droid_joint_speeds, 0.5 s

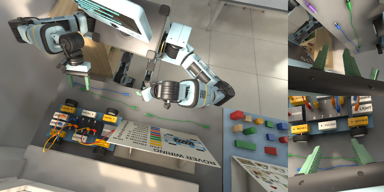R joints 148 40 -76 125 86 -93 72, 500 -118 904, 50 13 -86, 24 -97 0, 65. L joints 127 59 -59 122 127 -85 122, 409 164 883, -17 -58 -80, 82 -53 21, 33. Torso joints 181. Base. Camera 713 252 1565, -38 -9 -92, -34 94 5

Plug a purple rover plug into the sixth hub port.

[0.00, 0.00, 0.00, 0.00, 0.00, 0.00, 0.00, 0.41, -0.43, 0.58, 0.03, 0.23, 0.36, 0.39, -0.09, 0.70, 0.000, 0.000, 0.000, 0.000]
